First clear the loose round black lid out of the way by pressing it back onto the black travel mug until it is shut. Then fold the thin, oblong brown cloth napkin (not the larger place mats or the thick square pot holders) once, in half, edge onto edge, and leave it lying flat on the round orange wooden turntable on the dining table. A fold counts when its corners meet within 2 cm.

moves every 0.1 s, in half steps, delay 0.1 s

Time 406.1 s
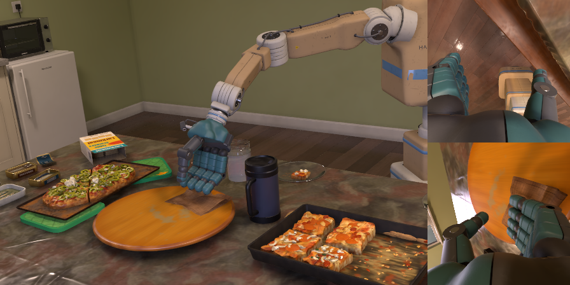C517 R469648645453574452545567559039t500465680i543530683m514530683r486530683l457530683e543578746 L771653618500600502401501487157t500597680i543407683m514407683r486407683l457407683e771613695

R502508506490508497500t500503500i500496500m500496500r500496500l500496500
R502506506493506498500t500504500i500494500m500494500r500494500l500494500
R502506506494506500500i500495500m500495500r500495500l500495500
R502512506496504500500t500505500i500495500m500495500r500495500l500495500
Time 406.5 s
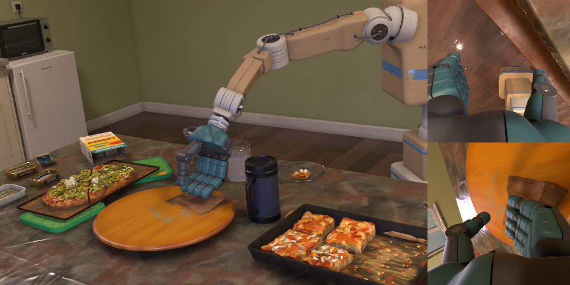C517 R469651645451572451550570552033t500468680i543527683m514527683r486527683l457527683e543580747 L771653618500600502401501487157t500597680i543407683m514407683r486407683l457407683e771613695

R502516506t500504500i500495500m500495500r500495500l500495500
R501516504t500504500
R503514503t500504500
R503510503t500502500
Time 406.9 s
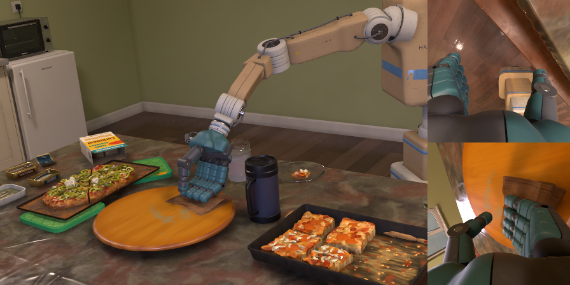C517 R469655645451571450551570550024t500472680i543522683m514522683r486522683l457522683e544585747 L771653618500600502401501487157t500597680i543407683m514407683r486407683l457407683e771613695

R504504505t500506498i500498499m500498499r500498499l500498499
R502502506t500499500i500501500m500501500r500501500l500501500
Rt500503499i500499500m500499500r500499500l500499500
Rt500506498i500497499m500497499r500497499l500497499
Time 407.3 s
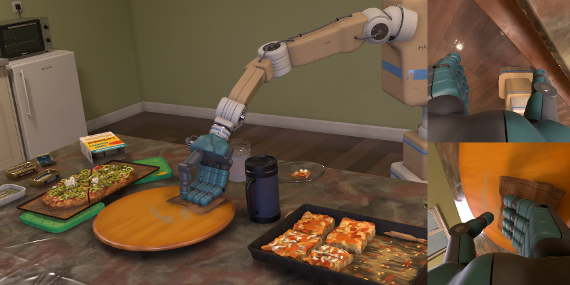C517 R469657645451571450550570550020t500475679i543521683m514521683r486521683l457521683e544586747 L771653618500600502401501487157t500597680i543407683m514407683r486407683l457407683e771613695

Rt500508498i500496499m500496499r500496499l500496499
R503494503
R503494503t500497502i500502501m500502501r500502501l500502501
hold
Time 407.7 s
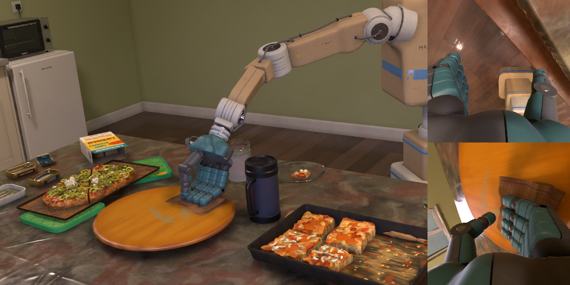C517 R469657645451571450550570550011t500481678i543518682m514518682r486518682l457518682e544587747 L771653618500600502401501487157t500597680i543407683m514407683r486407683l457407683e771613695

hold
R503492503
hold
hold
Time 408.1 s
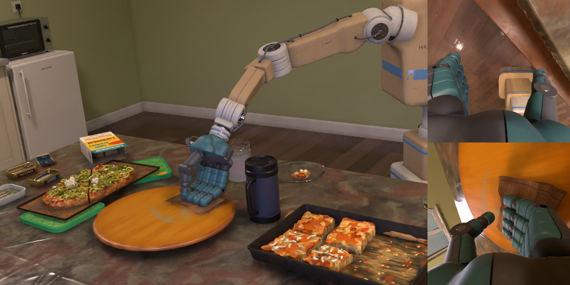C517 R469657645451571450550570550019t500476680i543521683m514521683r486521683l457521683e544586747 L771653618500600502401501487157t500597680i543407683m514407683r486407683l457407683e771613695

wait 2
R503498503
R503500503
R501500504
R501500504
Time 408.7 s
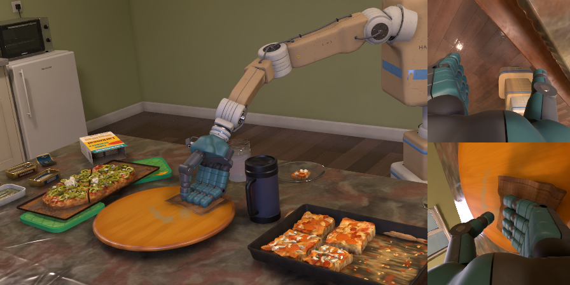C517 R469658645451571450550570551019t500476680i543521683m514521683r486521683l457521683e544587746 L771653618500600502401501487157t500597680i543407683m514407683r486407683l457407683e771613695

Ri500501500m500501500r500501500
R501500504l500501500
R499500503
R496500500
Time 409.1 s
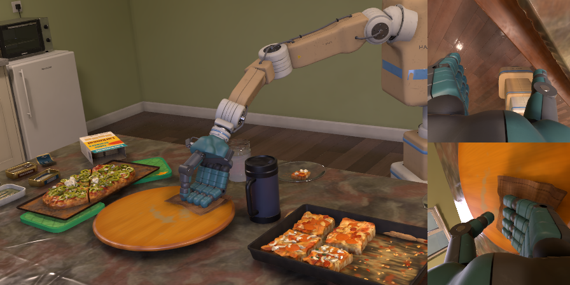C517 R469658645451571450550570551019t500476680i543520683m514520683r486520683l457520683e544588746 L771653618500600502401501487157t500597680i543407683m514407683r486407683l457407683e771613695

R491500499i500502501m500502501r500502501l500502501
R490500497
R488502498i500503501m500503501
R488502496r500503501l500502501
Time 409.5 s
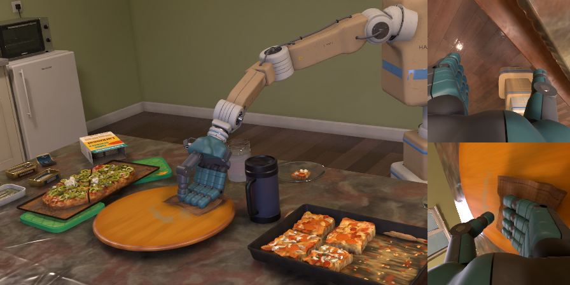C517 R467658643451571450550570551019t500476680i543520683m514520683r486520683l457520683e545590743 L771653618500600502401501487157t500597680i543407683m514407683r486407683l457407683e771613695

R488502498l500503501
R490502497
R492502501i500503501m500503501
R494502502
